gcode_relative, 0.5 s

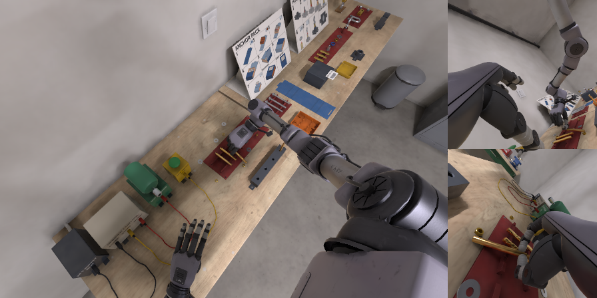R 423 -402 833, 22 28 -94, 5 95 29, 0, tips 15 36 108, 22 55 110, 5 44 65, -12 41 58, -27 39 53. L 275 -42 994, 31 -85 -42, -15 40 -91, 96, tips 15 12 123, 26 -105 124, 5 -106 125, -16 -106 122, -40 -102 103. Base. Head -52 63. Camera 199 -50 1669, 28 -36 -89, -78 -62 0

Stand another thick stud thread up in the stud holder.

T1 G91 G1 X-6.4 Y-14.3 Z9.8 A-4.4 B-7.0 C-12.5 S0.3
